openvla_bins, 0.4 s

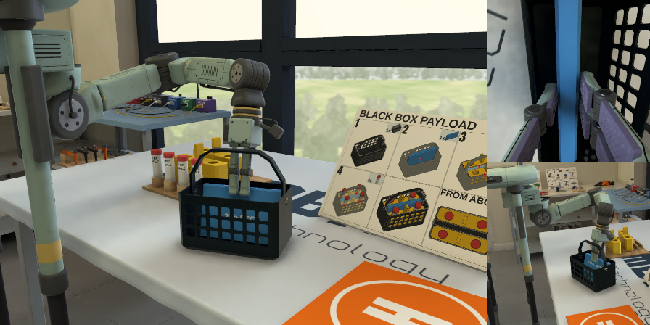R -4 54 993, -7 100 1, -32 -2 -95, 23. Base. Camera 414, -1 -97 -24

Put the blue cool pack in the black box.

128 129 128 128 128 128 76 128 128 128
